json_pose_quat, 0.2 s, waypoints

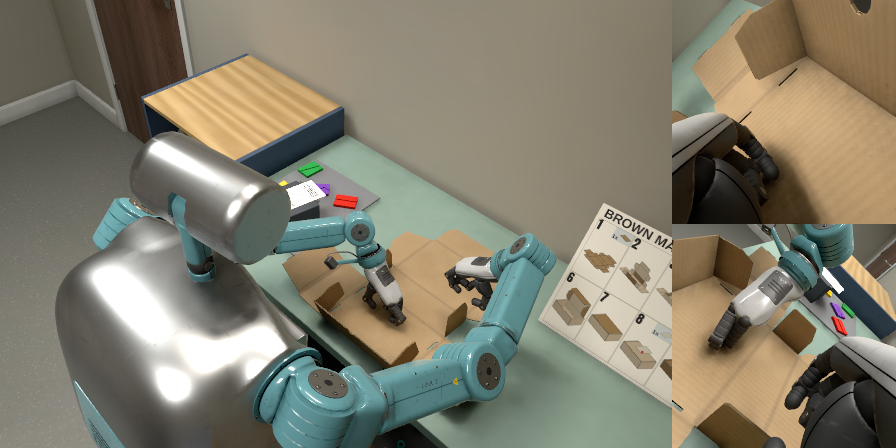R 582 -120 107, -1 1 -100, 1 100 1, 17, tips 17 25 106, 17 69 108, 6 44 74. L 488 30 -2, -1 4 -100, -2 100 4, 27, tips 16 -17 106, 17 -75 106, 6 -43 74. Base. Camera -238 -596 1146, 50 54 -67, 73 -68 0
{"right": {"position": [0.582, -0.120, 0.107], "rotation": [0.005, -0.006, -1.000, -0.005], "gripper": 0.017, "thumb": [0.017, 0.025, 0.106], "index": [0.017, 0.069, 0.108], "middle": [0.006, 0.044, 0.074]}, "left": {"position": [0.488, 0.030, -0.002], "rotation": [0.005, 0.011, -1.000, -0.020], "gripper": 0.027, "thumb": [0.016, -0.017, 0.106], "index": [0.017, -0.075, 0.106], "middle": [0.006, -0.043, 0.074]}, "base": [0.000, 0.000, 0.000]}

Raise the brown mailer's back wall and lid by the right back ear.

{"right": {"position": [0.592, -0.111, 0.104], "rotation": [0.000, -0.002, -1.000, 0.000], "thumb": [0.017, 0.024, 0.107]}, "left": {"position": [0.487, 0.032, -0.019], "rotation": [0.004, 0.013, -1.000, -0.024], "gripper": 0.028, "thumb": [0.017, -0.017, 0.106], "index": [0.016, -0.076, 0.107], "middle": [0.006, -0.043, 0.073]}}
